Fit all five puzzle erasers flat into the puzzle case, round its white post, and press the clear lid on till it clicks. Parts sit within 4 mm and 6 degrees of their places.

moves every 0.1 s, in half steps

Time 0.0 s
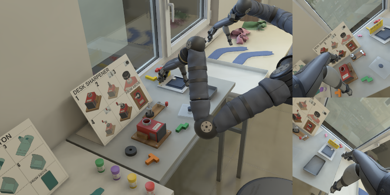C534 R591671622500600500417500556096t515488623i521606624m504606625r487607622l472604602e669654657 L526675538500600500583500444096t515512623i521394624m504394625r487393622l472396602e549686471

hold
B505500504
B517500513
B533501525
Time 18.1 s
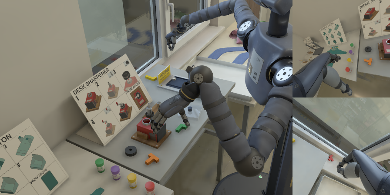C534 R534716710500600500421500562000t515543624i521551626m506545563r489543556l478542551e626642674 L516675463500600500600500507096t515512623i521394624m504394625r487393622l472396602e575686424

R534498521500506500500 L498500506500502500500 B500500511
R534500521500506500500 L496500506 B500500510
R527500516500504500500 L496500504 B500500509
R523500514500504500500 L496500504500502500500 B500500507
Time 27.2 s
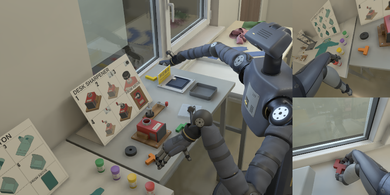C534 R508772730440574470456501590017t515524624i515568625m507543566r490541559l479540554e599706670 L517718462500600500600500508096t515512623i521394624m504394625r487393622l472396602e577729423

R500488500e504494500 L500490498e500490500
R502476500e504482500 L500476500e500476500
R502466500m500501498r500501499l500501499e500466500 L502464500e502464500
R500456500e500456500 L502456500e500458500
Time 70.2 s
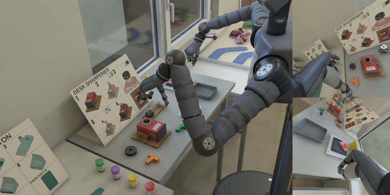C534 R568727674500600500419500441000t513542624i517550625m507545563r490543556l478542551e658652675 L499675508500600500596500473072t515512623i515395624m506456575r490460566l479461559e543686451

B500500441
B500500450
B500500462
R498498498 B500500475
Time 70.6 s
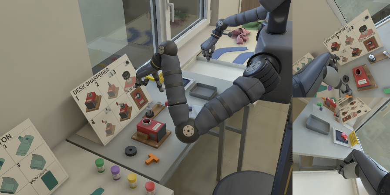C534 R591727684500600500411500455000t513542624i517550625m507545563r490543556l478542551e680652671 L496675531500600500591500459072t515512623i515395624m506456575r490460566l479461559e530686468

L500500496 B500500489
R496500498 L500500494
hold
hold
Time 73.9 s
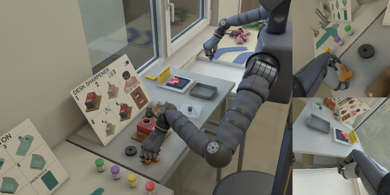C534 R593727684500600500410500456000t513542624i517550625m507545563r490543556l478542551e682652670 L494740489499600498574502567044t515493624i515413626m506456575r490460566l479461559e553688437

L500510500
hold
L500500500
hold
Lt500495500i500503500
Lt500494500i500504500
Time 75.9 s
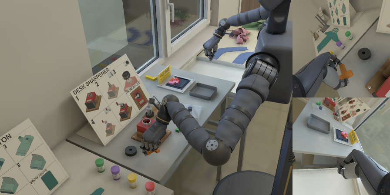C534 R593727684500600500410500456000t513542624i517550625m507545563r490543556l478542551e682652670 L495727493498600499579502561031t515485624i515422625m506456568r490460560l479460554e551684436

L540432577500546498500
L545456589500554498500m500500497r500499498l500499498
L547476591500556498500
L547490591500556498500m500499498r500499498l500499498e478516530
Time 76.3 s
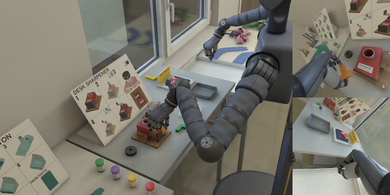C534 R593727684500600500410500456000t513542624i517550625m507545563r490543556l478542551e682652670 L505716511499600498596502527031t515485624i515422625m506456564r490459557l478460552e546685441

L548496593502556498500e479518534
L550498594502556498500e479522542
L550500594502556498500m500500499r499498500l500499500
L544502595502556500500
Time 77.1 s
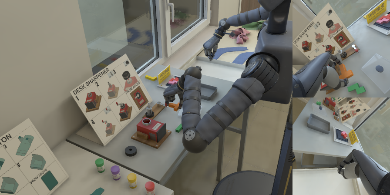C534 R593727684500600500410500456000t513542624i517550625m507545563r490543556l478542551e682652670 L525716554500600499582500443031t515485624i515422625m506455563r490457556l478458551e537695464

L526500600502556500500
L524498600502556498500e475496568
L520500601502556498500
L516498603502556500500
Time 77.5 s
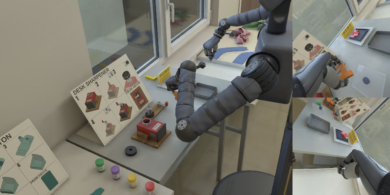C534 R593727684500600500410500456000t513542624i517550625m507545563r490543556l478542551e682652670 L531716577500600500550500413031t515485624i515422625m506455563r490457556l478458551e532695481

L516498603502556500500
L512498605502554498500
L509502608502554498500
L506502606504556500500
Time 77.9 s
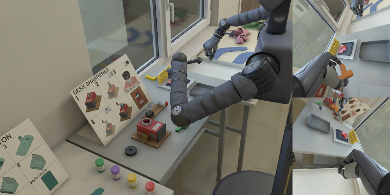C534 R593727684500600500410500456000t513542624i517550625m507545563r490543556l478542551e682652670 L535716601500600500509500400031t515485624i515422625m506455563r490457556l478458551e529692501

L508504604504556500500
L508506602502556500500
L508512600502554500500
L507526592502550498500e531466606
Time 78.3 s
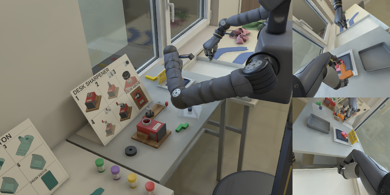C534 R593727684500600500410500456000t513542624i517550625m507545563r490543556l478542551e682652670 L537718623500600500466500406031t515485624i515422625m506455563r490457556l478458551e532686524

L507540582502544498500e534458600
L503548558502530500500e530462572
L500552530502514500500e519478539
L497544508502504500500e509496513
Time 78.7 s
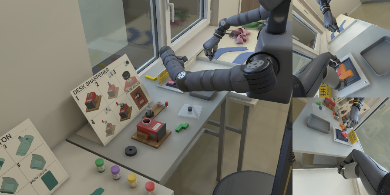C534 R593727685500600500410500456000t513542624i517550625m507545563r490543556l478542551e682652670 L539728637501600501444501417031t515485624i515422625m506455563r490457556l478458551e539678541

L496530500e504502502
L500516498e500502498
L500506500
L500502500
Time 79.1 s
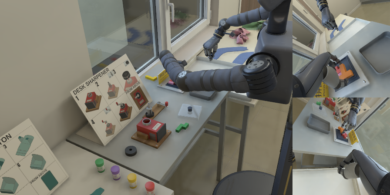C534 R593727684500600500410500456000t513542624i517550625m507545563r490543556l478542551e682652670 L538732637501600501444502417031t515485624i515422625m506455563r490457556l478458551e539678542

hold
hold
hold
L500502500500498500500
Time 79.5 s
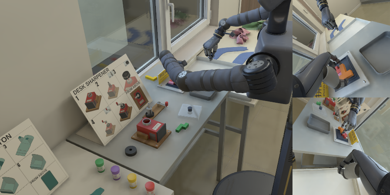C534 R593727684500600500410500456000t513542624i517550625m507545563r490543556l478542551e682652670 L538732637501600501444502417031t515485624i515422625m506455563r490457556l478458551e539678542

L500504502
L500506500498498500500e498492502
L500508500e498490504
L496506500e500492504
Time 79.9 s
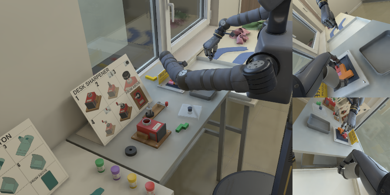C534 R593727684500600500410500456000t513542624i517550625m507545563r490543556l478542551e682652670 L538734637501600500445501416031t515485624i515422625m506455563r490457556l478458551e539677542

L496502504502502500500e502492506
Le498488506
hold
L500502498
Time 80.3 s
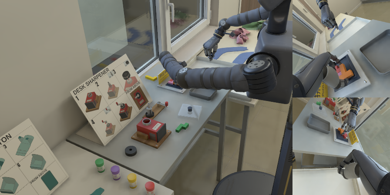C534 R593727684500600500410500456000t513542624i517550625m507545563r490543556l478542551e682652670 L538734638501600501444502417031t515485624i515422625m506455563r490457556l478458551e539676543

L500506498
L500510498
L502510500
hold
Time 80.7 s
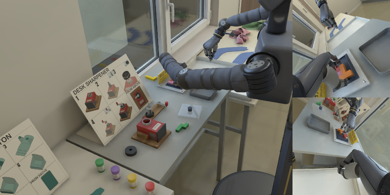C534 R593727684500600500410500456000t513542624i517550625m507545563r490543556l478542551e682652670 L538736638501600501444502417031t515485624i515422625m506455563r490457556l478458551e540677543

L500502500
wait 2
Lt502488499i501512499
Lt501494500i501505500
L500498498t500501500i500499500
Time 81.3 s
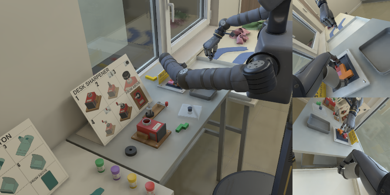C534 R593727684500600500410500456000t513542624i517550625m507545563r490543556l478542551e682652670 L538736638501600501444502417032t515485624i515421626m506455563r490457556l478458551e540677543

Lt500502500i500499500
Lt500503500i500498500
Lt500503500i500497500
hold
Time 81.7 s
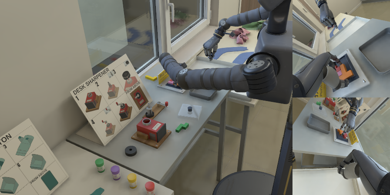C534 R593727684500600500410500456000t513542624i517550625m507545563r490543556l478542551e682652670 L538736638501600501444502417036t515488625i515419626m506455563r490457556l478458551e540677543

Lt500502500m500500502r500501501l500501501
Lm500501506r500500503l500500503
Lm500502507r500501504l500501504
L500498500m500501507l501502506
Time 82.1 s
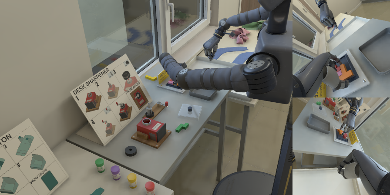C534 R593727684500600500410500456000t513542624i517550625m507545563r490543556l478542551e682652670 L538736638501600501444502417038t515490625i515417626m506457568r490457559l478459554e540677543

L500492500m500500505r500502506l501502504
L500482500m500499504l501500502
L502474500r500502503l501500502
L502470500498500502500r500500502
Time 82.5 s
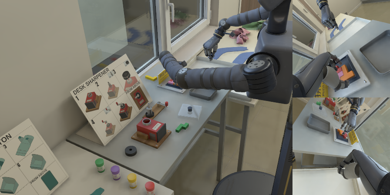C534 R593727684500600500410500456000t513542624i517550625m507545563r490543556l478542551e682652670 L538733638501600501444502417038t515490625i515417626m506456574r490460565l479460558e539675543

L500472500r500500501
L502480500
L500490500
hold
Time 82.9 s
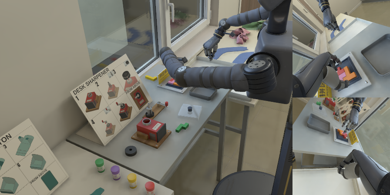C534 R593727684500600500410500456000t513542624i517550625m507545563r490543556l478542551e682652670 L538728638500600500445500417039t515490625i515417626m506456574r490460566l479460559e538673542

hold
R495486488500498500500 L502482500
R488474471t503511495i502489495m500500501r500500501l501499501 L502458500
R475472436500494500500t502490500i499511501m500499506r500498504l501497503 L500424498e480446496
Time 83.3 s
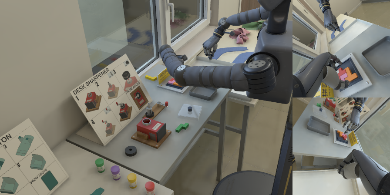C534 R591724682500600500410500455000t513542624i517550625m507545563r490543556l478542551e682652670 L538724638500600500444500417039t515490625i515417626m506456574r490460566l479460559e537671542

R462478405500490500500t502472501i498530501m500499509r500498508l501498507 L500400498e478424496
R453486389500488500500t502467501i498533501m500501507r500499504l501498507 L498384500
R451494388500488500500t500475500i499525499m500500505r500500502l500499505 L498382500
R453498385498488500500m500499503r500500502l500500502e475504508 L498382498500498500500e496420498
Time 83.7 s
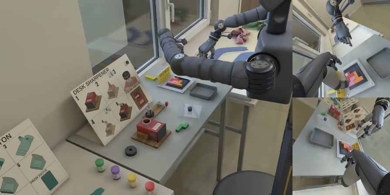C534 R582721659500600500415500448038t515511625i515583626m507544572r490541563l479539558e677652672 L538699638500600501445500417039t515490625i515417626m506456574r490460566l479460559e533656541

R453498383498488502500l500500501e439504517 L497384492498494500500e497414492
R453500383500488500500t500499500r500500502 L488384477498484500500e488430477
R451498388500488500500r500500502 L477392464500474498500e480438455
R453500383498490500500 L464412447500460498500e470448430
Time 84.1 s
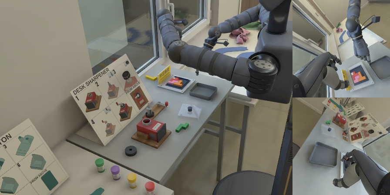C534 R571721634500600500420500440043t515507624i515587625m507543574r490541565l479539559e661653676 L535674633500600500455500411039t515490625i515417626m506456574r490460566l479460559e530639536

R451500384498490502500r500499501 L457438433500450500500
R451498386500488502500 L454462427500446500500
R451496388500488500500e383506489 L454482427500444500500
R451496388498488500500e380508477 L456494427500444500500
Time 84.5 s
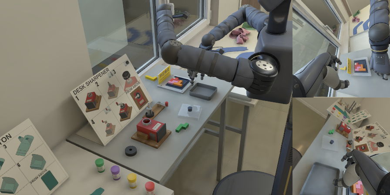C534 R559721608500600499425499433043t515507625i515587625m507543574r490540566l479539559e636655676 L525664618500600500494500400039t515490625i515417626m506456574r490460566l479460559e523630516

R453498385498488502500e379514464 L458500427500444500500
R455500385500490502500e380512453 L456500427500442498500
R453500385500490500500 L454498427500442498500
R451502388500488500500 L454498427500444500500
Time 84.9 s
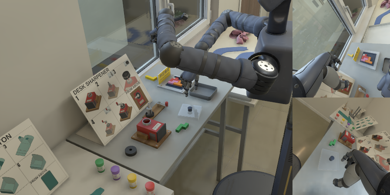C534 R548721583500600499432499427043t515507625i515587625m507543574r490540566l479539559e608658666 L515664602500600500537500407039t515490625i515417626m506456574r490460566l479460559e522624499

R451502388498488502500 L452500430498444500500e508474447
R451502386498488502500 L454502429498444500500e510474455
R453504385500488502500 L458500429500444500500e511480457
R457510391500490502500 L463498433500450500500
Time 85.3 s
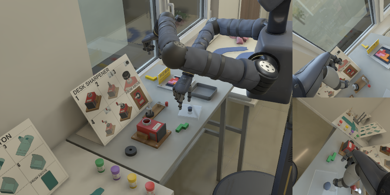C534 R537721557500600499439499421043t515507625i515587625m507543574r490540566l479539559e587661648 L504665586500600501573500432039t515490625i515417626m506456574r490460566l479460559e524619488

R460516403498490502500 L465498443498456500500
R471528432498492502500 L477500462498468500500
R483538461e481518459 L488500479498482500500
R491536487e492516479 L495498492498492500500
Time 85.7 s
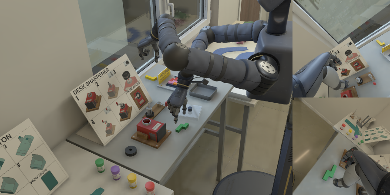C534 R530727540499600499443499418043t515507625i515587625m507543574r490540566l479539559e577666633 L499665576500600500588500452039t515490625i515417626m506456574r490460566l479460559e525618483

R496526498
R500514500
L500500500500500500500
L500500500
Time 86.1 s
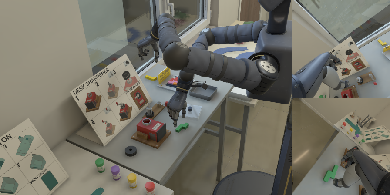C534 R530731540499600498443498418043t515507625i515587625m507543574r490540566l479539559e577668632 L498664576500600500588500453039t515490625i515417626m506456574r490460566l479460559e525618483

hold
hold
R500500502500498500500
hold
R500512500
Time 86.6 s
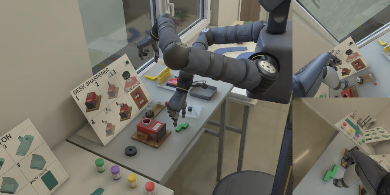C534 R529731540499600498444498417043t515507625i515587625m507543574r490540566l479539559e577668632 L498664576500600500588500453039t515490625i515417626m506456574r490460566l479460559e525618483

R502524500
R504534500
R502540500
R502532500
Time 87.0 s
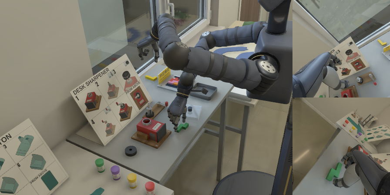C534 R530739540499600498444498417043t515507625i515587625m507543574r490540566l479539559e578672631 L498664576500600500588500453039t515490625i515417626m506456574r490460566l479460559e525618483

R500520500
R500508500
hold
hold
R500502502t500504500i500495500
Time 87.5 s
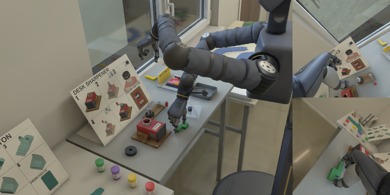C534 R530741540499600498444498417043t515507625i515586625m507543574r490540566l479539559e578674631 L498664576500600500588500453039t515490625i515417626m506456574r490460566l479460559e525618483

hold
Ri500495500
Rt500503500i500495500
Rt500503500i500495500
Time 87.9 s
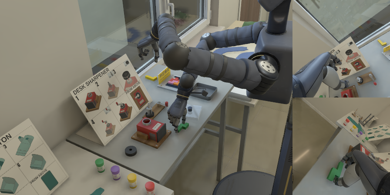C534 R530741541499600498444498417035t515511625i515580625m507543574r490540566l479539559e579674631 L498664576500600500588500453039t515490625i515417626m506456574r490460566l479460559e525618483

Rt500503500i500495500
Rt500504500i501500500
Rt501503500i501497500
Rt501508499i501490499m500500498r500501498l500501498
Rt501514498i501484497m500500497r500500497l501500497
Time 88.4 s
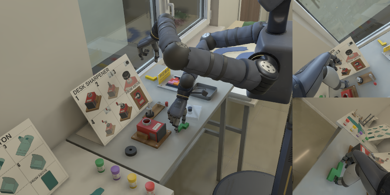C534 R530741541499600498444498417032t515513625i515578625m507543574r490540566l479539559e579674631 L498664576500600500588500453039t515490625i515417626m506456574r490460566l479460559e525618483

Rt500515498i501484497m500500497r500500497l501501497
Rt501517498i502483497m500500497r500500497l501501497
R500490502m500500497r500500497
R500474502500502500500m500500497r500500497l500500498
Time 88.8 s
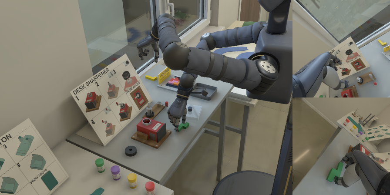C534 R530740541499600498444498417031t515513624i515576625m507543569r490540561l479540555e579673631 L498664576500600500588500453039t515490625i515417626m506456574r490460566l479460559e525618483

R501452518500508500500m500500497r500500497l500500498
R502432546500518500500e514458545
R504434576500528500500m500500497r500501497l500501498e527458562
R506450598500538500500e544472575
